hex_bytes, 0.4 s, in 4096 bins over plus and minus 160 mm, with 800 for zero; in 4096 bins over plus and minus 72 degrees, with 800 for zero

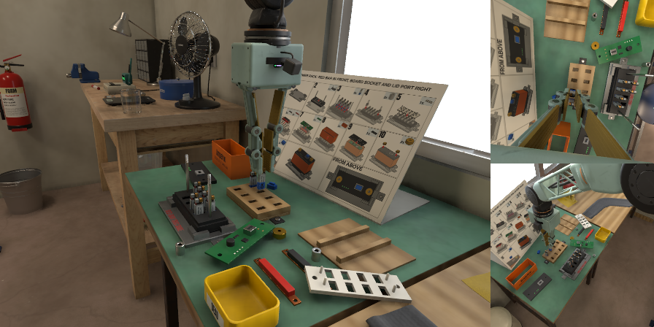R 43 233 663, 0 100 0, -88 0 -48, 15. Camera 325, 1 34 94, 100 -2 0

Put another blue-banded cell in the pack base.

7F98C8603800800800F3A
